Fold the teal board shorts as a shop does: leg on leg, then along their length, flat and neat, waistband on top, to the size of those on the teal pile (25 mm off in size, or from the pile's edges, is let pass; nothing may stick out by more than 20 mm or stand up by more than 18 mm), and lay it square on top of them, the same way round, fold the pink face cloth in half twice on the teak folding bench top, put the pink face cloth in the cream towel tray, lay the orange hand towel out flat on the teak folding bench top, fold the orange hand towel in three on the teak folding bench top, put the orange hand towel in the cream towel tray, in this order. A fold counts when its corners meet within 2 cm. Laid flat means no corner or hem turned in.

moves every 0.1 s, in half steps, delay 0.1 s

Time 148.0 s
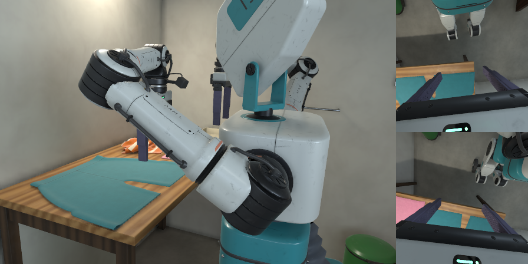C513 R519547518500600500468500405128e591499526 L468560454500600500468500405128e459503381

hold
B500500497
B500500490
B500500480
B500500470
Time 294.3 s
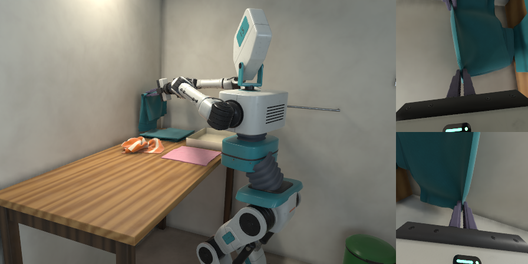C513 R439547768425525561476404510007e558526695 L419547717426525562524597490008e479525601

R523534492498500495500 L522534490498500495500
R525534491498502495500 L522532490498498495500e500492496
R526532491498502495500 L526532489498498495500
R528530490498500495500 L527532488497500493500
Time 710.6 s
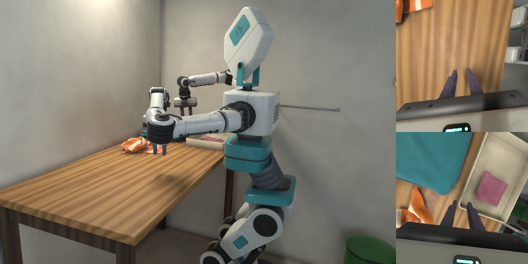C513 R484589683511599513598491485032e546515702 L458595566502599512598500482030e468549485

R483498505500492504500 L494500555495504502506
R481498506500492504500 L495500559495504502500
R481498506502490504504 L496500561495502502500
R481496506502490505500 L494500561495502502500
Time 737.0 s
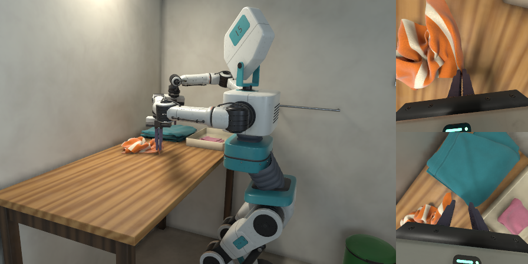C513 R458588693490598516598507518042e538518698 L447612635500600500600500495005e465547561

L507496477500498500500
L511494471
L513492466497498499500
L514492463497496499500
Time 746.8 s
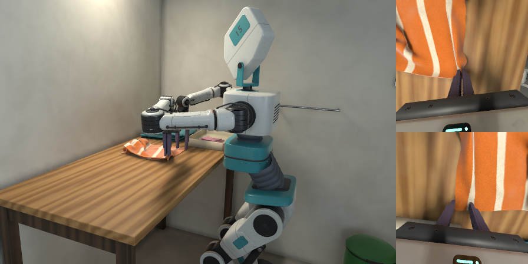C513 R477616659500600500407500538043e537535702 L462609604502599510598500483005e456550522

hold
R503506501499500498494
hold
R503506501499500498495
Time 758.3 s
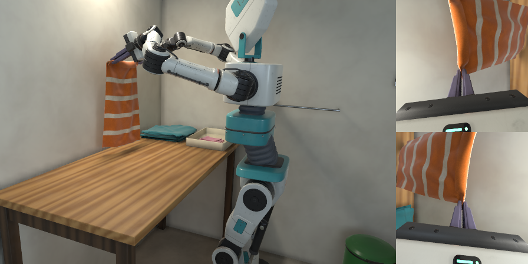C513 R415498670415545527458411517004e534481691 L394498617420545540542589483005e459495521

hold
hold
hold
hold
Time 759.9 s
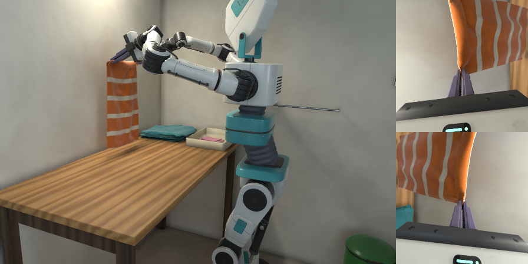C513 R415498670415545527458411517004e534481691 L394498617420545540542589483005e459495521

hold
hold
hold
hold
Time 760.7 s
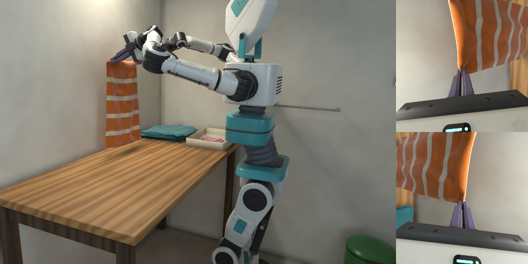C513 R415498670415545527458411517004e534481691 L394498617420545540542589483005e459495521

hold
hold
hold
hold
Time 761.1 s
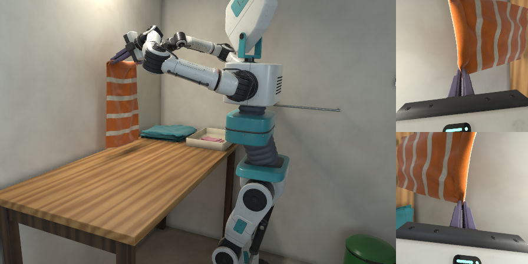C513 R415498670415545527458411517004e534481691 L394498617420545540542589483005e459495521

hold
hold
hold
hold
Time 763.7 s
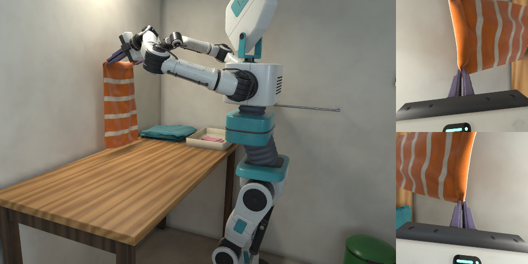C513 R409499672416547527457412518004e531482689 L388500620421547540544588483005e459495524

R491532504498500496500 L493530503498500496500
R504532498498500496500 L504532498498500496500
R515528494498500495500 L515528494498500495500
R525526491497500493500 L526524489498500495500
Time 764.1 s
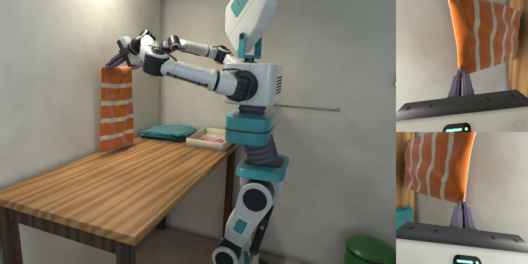C513 R408506672417549526454413519004e530485689 L387506620422550539546587481005e458497525

R532524488497500493500 L532524488497500493500
R537522486498500495500 L535524485497498493500
R537522486499500494500e518492512 L537524484497500493500e503496481
R536524487499500492500 L536524487497500493500
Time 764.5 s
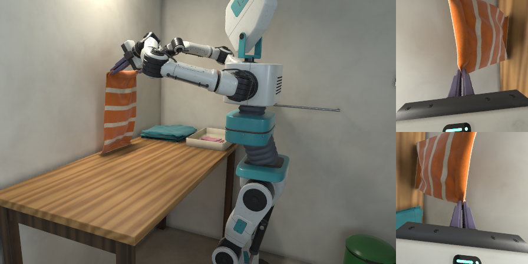C513 R414511670419553525451415520004e532485692 L393511617424553538550584480005e458498522

R531524486497500493500 L531524486497500493500
R527526488496500491500 L527526488497500493500
R527528488496500491500 L527526488498500490500
R530526489496500491500 L530526489496500491500
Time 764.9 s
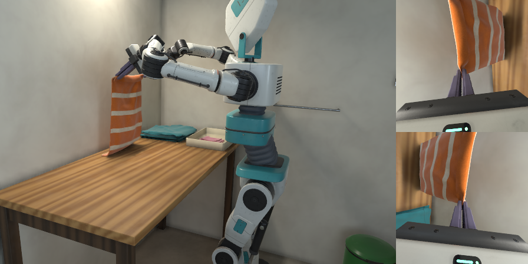C513 R422516667422558524446419522004e535485694 L400516614427558537554581478005e458499518

R530526489496500491500 L530526489496500491500
R527526488497500493500 L528528490496500491500
R527528488497500493500 L527528488496500491500
R528528490496500491500 L527526488497500493500
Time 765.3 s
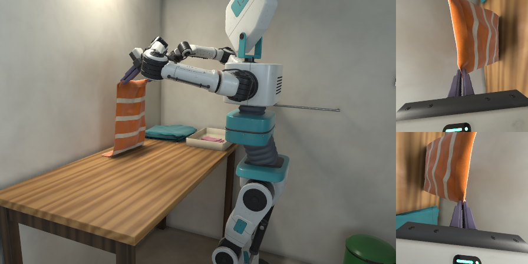C513 R429523664426563522441423524004e537486696 L408523612432564535560577476005e458500516

R526524491496500491500 L526524491497500493500
R522520490499500492500 L522522490497500493500
R518518492499500494500 L518518492498500495500
R513514494498500496500 L513512494498500495500
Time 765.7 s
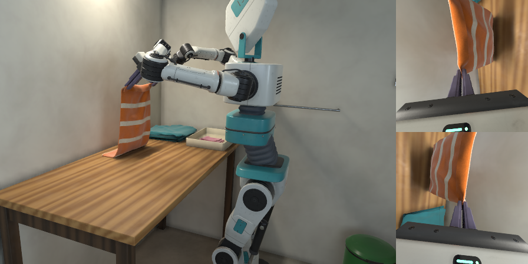C513 R434527662429568521437426525004e538486697 L413527610435568534563574475005e458501514

R507508497 L508508499
R504504500499500498500 L504504500
hold
R500498500
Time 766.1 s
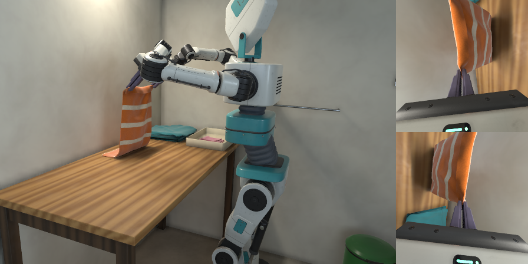C513 R436530661431569520436428526004e538487698 L415529609436569533564572474005e458502514

hold
hold
hold
hold
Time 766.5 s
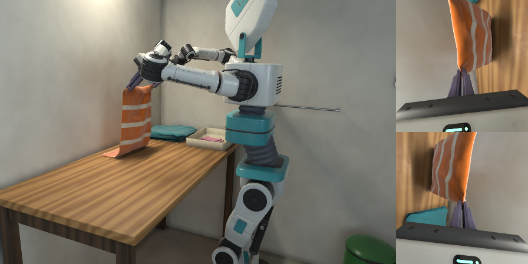C513 R436529661431569520436428526004e538487698 L415529609436569533564572474005e458502514

hold
hold
hold
hold
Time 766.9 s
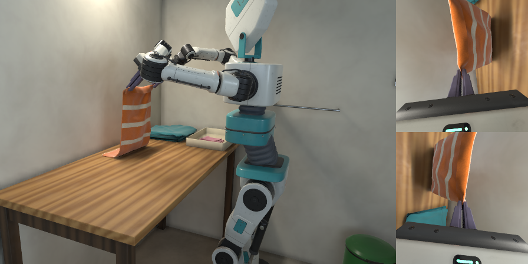C513 R436529661431569520436428526004e538487698 L415529609436569533564572474005e458502513

hold
hold
R502504499499500498500 L504504498499500498500
R507508497498500496500 L507508497
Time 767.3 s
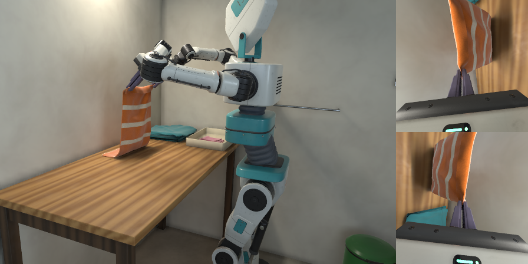C513 R436529661431569520436428526004e538487698 L415529609436569533564572474005e458502513

R513514494498500496500 L511514495498500496500
R518520492498500495500 L516520493498500495500
R523526492497500493500 L524526490497500493500
R528530490496500491500 L527530488496498491500
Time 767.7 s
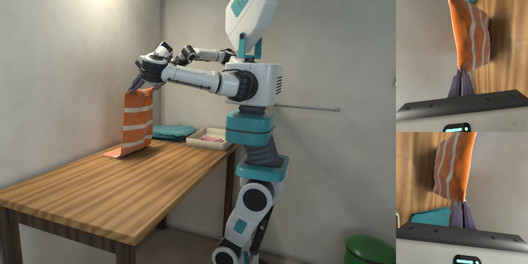C513 R439533660433572519433431527004e539488698 L418533608438572533566570473005e458503513

R531534486496500491500e503502503 L529532487496498491500
R531534486496500491500e503500503 L532534488498500490500
R531534486496500491500e503502503 L532534488498500490500
R532536488496500491500 L532534488495500489500
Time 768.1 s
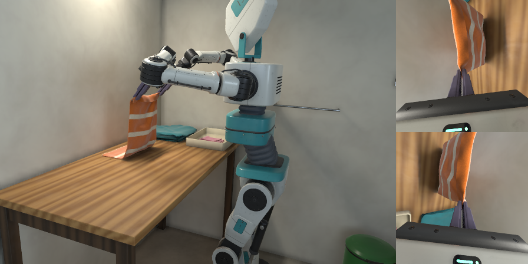C513 R446540657438576517429436529004e540488699 L425540605443576531571564472005e458504511

R530534489496500491500 L531534486495500489500
R531534486495500489500 L531534486496500491500
R531534486497500488500 L531534486496500491500
R532534488498500490500 L530532489496500491500
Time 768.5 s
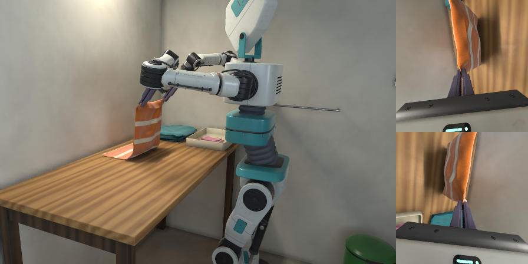C513 R452547655443580515425441530004e541490700 L431547602448580529575559470005e458507509

R532534488496500491500 L530534489496500491500
R531534486496500491500 L532534488496500491500
R529532487496500491500 L531534486496500491500
R530534489496500491500 L531534486496500491500
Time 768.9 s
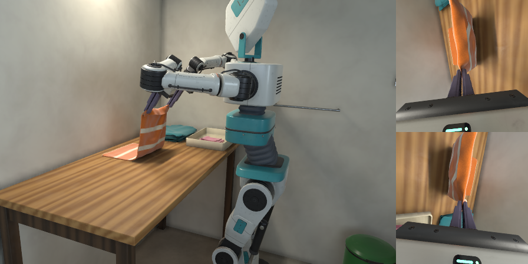C513 R460556651449585513421447532004e541492701 L439555599454585526579553469005e458510508

R532534488496500491500 L531534486496500491500
R531534486496500491500 L532534488496500491500
R531534486496500491500 L532534488496500491500
R532534488496500491500 L532534488496500491500
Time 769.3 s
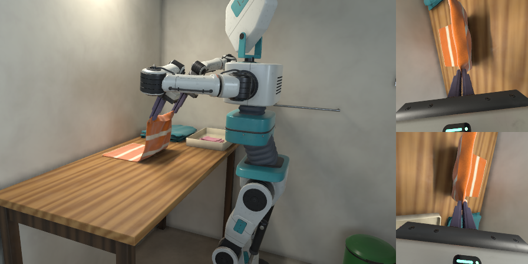C513 R466562649454588511418453533004e541495702 L445562597459588524582547467005e459512507

R532532488496500491500 L529532487498500490500
R531532486496500491500e497504499 L531532486498500490500
R531534486498500490500 L532534488496500491500
R531532486498500490500 L532534488496500491500
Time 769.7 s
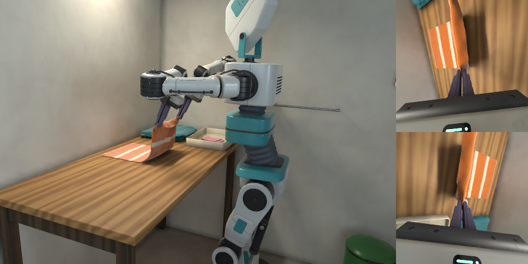C513 R473570646459591508415459534004e541497703 L452570594465591522585541467005e459516506

R532532488496500491500 L532532488496500491500e500504496
R532532488496500491500 L531532486496500491500e501504497
R532532488496500491500 L531532486496500491500e502516499
R533532486496500491500 L533532486496500491500e502518499
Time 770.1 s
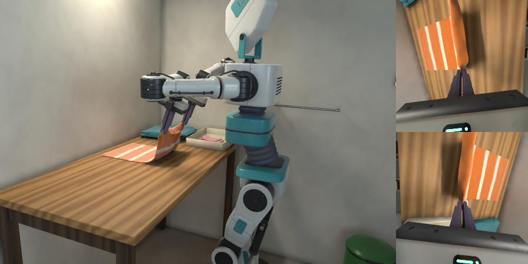C513 R480577643466594506413466535004e540500703 L459577591470594519587535465005e459518506

R531532486496500491500 L531532486496500491500e502514499
R534534487496500491500 L531532486496500491500e502514499
R534532487496500491500 L532532488498500490500
R532532488496500491500 L534532487498500490500
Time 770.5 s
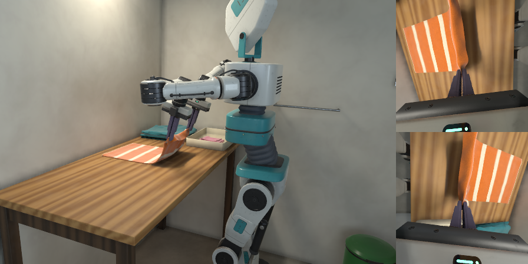C513 R487584640472596504411472536004e539503703 L466584588477596516589528465005e459521505

R531532486497500493500 L532532488496500491500
R531532486497500493500 L532532488496500491500
R532532488498500490500 L534532487494500492500
R532532488500500489500 L531532486494500492500
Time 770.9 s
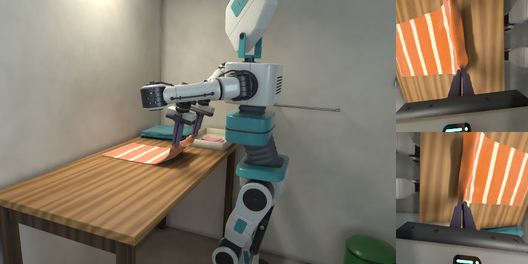C513 R494591638477597501410478537004e538507703 L473591585483598514591521464005e460525505

R531532486500500489500 L531532486494500492500
R531532486498500490500 L531532486495500493500
R532532488499500492500 L532532488493500494500
R534534487499500492500e487512490 L532534488492500492500
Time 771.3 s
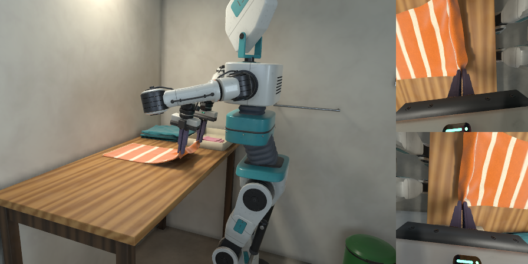C513 R501599635485599501408486537004e536511702 L480599582488599510592515463005e460529506

R531534486500500489500e485516491 L530534489494500492500
R527532488500500489500e488522492 L529534487497500493500e503514503
R526534491499500492500e491522495 L527532488497500493500e504512500
R525534491498500495500 L526532489497500493500
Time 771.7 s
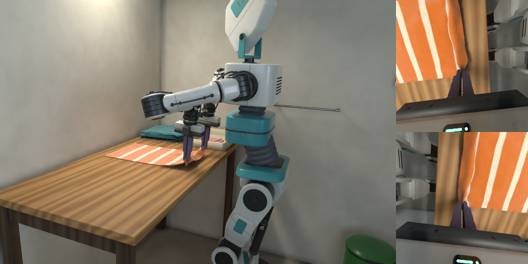C513 R508607632492600500407493537004e533515700 L487607579494600505592508463005e461534507

R522530490498500495500 L521530493498500495500
R516522493 L515524495498500496500
R511516495499500498500 L511516495
R507510497 L507510497499500498500
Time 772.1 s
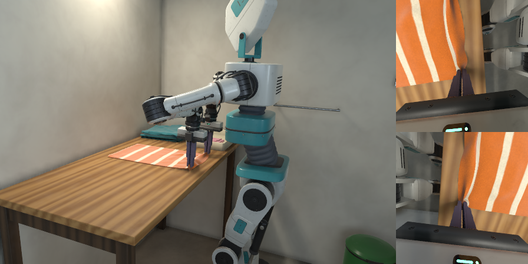C513 R513613630495600499407496537004e532519699 L492613578497600504593504463005e462537508

R504504498499500498500 L504506498
hold
hold
hold
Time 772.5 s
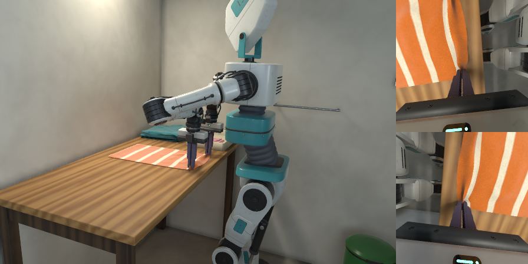C513 R514614630496600499407497537004e532521699 L492614578498600503593503463005e462538508

R500502500 L501500497499500498500
R503502501499500498500 L501502493
R504504500500500496500 L500504491497500497500
R504506500501502493500 L502506488495500498500
R504506498 L502506488495500498500
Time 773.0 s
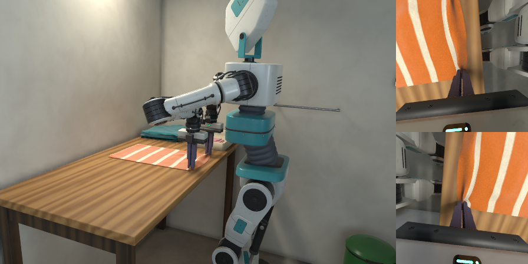C513 R514614630497600499407498537004e532521699 L493614577499600503593502463005e462538507

R504504498
L500502496
hold
hold
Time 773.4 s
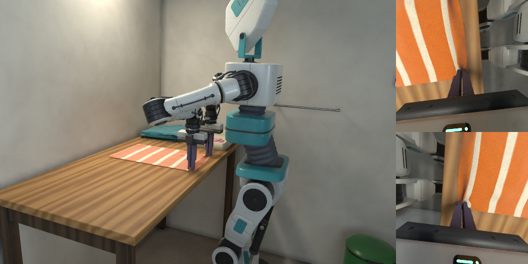C513 R515615630499600500408500538004e531521698 L493615575500600500593500463005e462538507

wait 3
L500502500
R500502500
R502502499500500500510 L502504499500500500510
R505502498500500500509 L505502498500500500508
R509500496499500498516 L509502496499500498515
R509500496 L509502496
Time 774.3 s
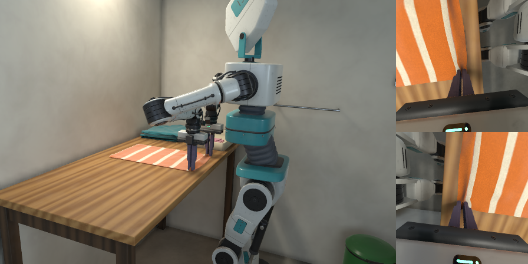C513 R515616629499600500408499538014e531522698 L493615574499600500593501463009e462538506

R507500497500500500514 L507500497500500500513
R508500499 L509500496
R509500496500500500523 L509502496500500500522
R507500497 L507502497
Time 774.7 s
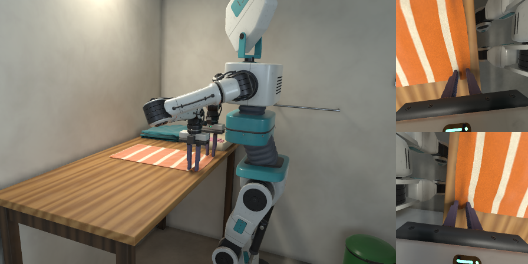C513 R517616629500600499408500538028e531522698 L495616574500600500593500463028e463539506

R507500497500500500508 L509500496500500500508
R509500496 L509500496
R509500496500498500506 L508502499500500500506
R505500498 L508502499
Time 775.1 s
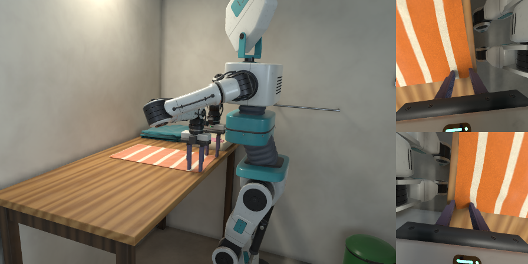C513 R519616628499600499408500538044e531523698 L497616573500600500593500463044e463540506

R505500498502500499504 L505500498500500500505
R505500498 L505500498
hold
hold
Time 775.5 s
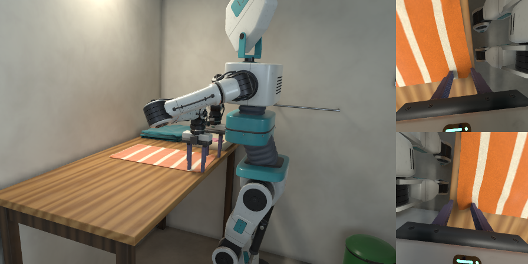C513 R520616627500600500407500538054e530523698 L498616572500600500593500463055e463540507

hold
hold
R500496500 L500496500
R500490500 L500490500
R500484500 L500484500
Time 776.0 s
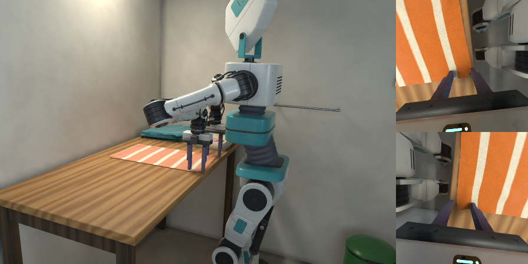C513 R520615627500600500407500538054e530523698 L499615572500600500593500463055e463540507

R500476500 L498478501
R493468503 L492468501
R485462506 L485460506
R476458510 L476456510
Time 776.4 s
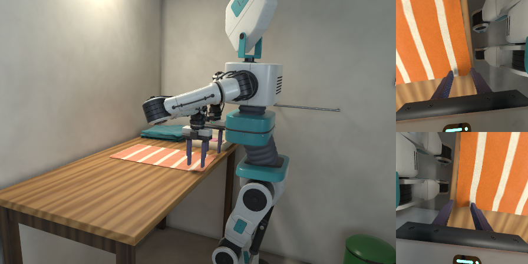C513 R519609628500600500407500538054e531520698 L497609573500600500593500463055e462537507

R471458513 L470460511
R479474507 L479476507
hold
hold
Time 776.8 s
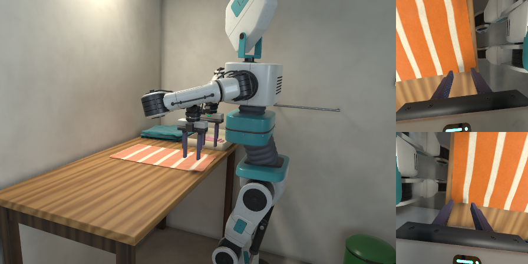C513 R515602630500600500407500538054e532514700 L493602574500600500593500463055e461532506

hold
R499500503 L501500502500502500500
R495500504498500501500 L502502504500506500500
R492498508 L502502505500512500500
R489498509498500501500 L501504506500518500500
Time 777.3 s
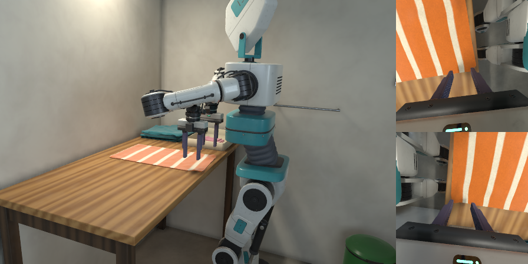C513 R514602630500600499407500538054e533514700 L493602575500600500592500461055e460532507

R483498512496500502500 L501504508500524500500
R481496512496500502500 L503504512500530500503
R480496515496500502500 L504504514500532500500
R481496517496500502500 L501506513500532500500
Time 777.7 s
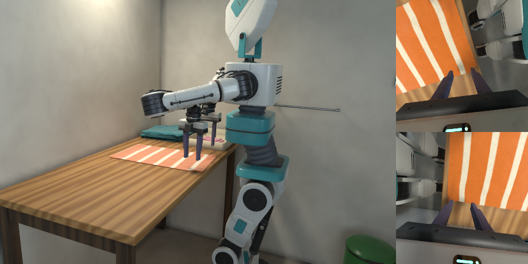C513 R511601632499600497407500538054e536514703 L493603577500600500583500445055e460532510

R481496517496500502500 L501506513500532500500
R480496515496500502500e515490509 L503506512500532500500
R480496513496500502500 L503506512500532500500
R480496515 L503504512500530500500
